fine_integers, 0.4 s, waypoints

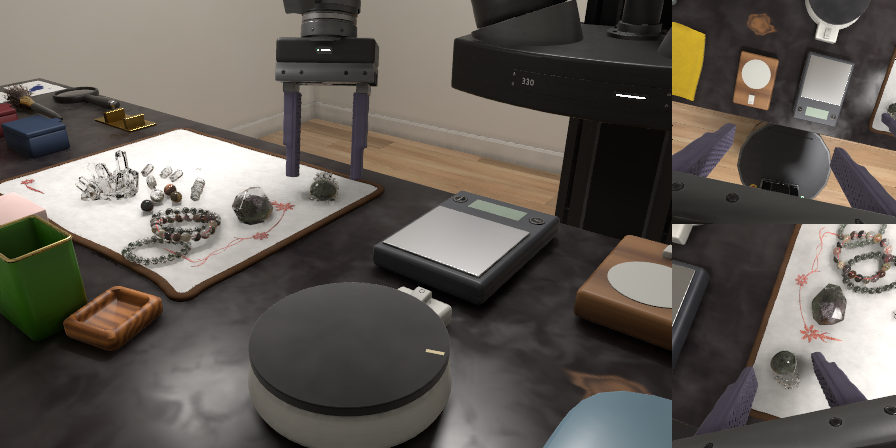R 503 -173 38, 29 17 -94, 51 -86 0, 64. L 450 107 265, 0 0 -100, 0 -100 0, 110. Camera 984 264 292, -67 -59 -45, -65 76 -3
50341,-17295,3771,-29040,-7895,-5095,6381,45034,10684,26527,-31410,6,24,11000

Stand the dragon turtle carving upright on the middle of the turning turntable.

50842,-17086,2139,-29053,-7892,-5147,6381,44999,10687,26535,-31411,4,28,11000
